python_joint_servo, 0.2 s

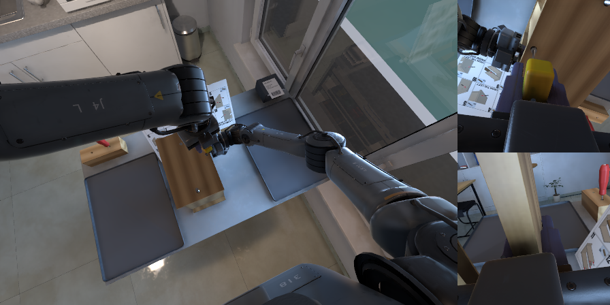R joints 43 20 -85 46 -8 63 37, 505 11 220, 2 100 1, 100 -2 0, 20. L joints 120 -3 -125 98 -50 26 23, 433 -38 424, -1 0 -100, -20 98 1, 26. Torso joints 658. Base. Camera 209 -21 963, 30 -13 -94, -40 -92 0
right.servo_j([0.743, 0.341, -1.483, 0.804, -0.135, 1.094, 0.653])
right.gripper.move(0.020)
left.servo_j([2.099, -0.060, -2.180, 1.710, -0.869, 0.452, 0.394])
left.gripper.move(0.026)
torso.move(0.658)
base.move(0.000, 0.000, 0.000)

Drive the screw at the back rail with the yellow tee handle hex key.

right.servo_j([0.748, 0.340, -1.490, 0.804, -0.139, 1.095, 0.654])
right.gripper.move(0.000)
left.servo_j([2.153, -0.109, -2.259, 1.727, -0.750, 0.469, -0.013])
left.gripper.move(0.000)
